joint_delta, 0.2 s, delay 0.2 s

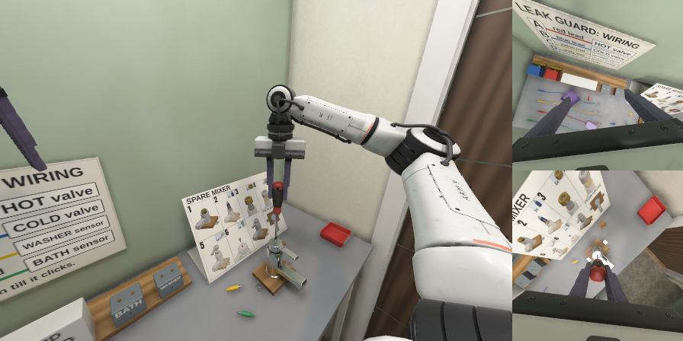R joints 144 67 -120 92 -72 109 81, 409 -433 321, 2 -3 -100, -85 -53 0, 31. L joints 123 7 -79 48 97 -106 65, 567 63 460, 31 -8 -95, 33 -93 18, 128. Torso joints 394. Base. Camera 136 -66 555, 66 -67 -33, -71 -70 0

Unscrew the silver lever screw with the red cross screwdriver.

R510487478489510501811469 L501498500496500499498500 T498
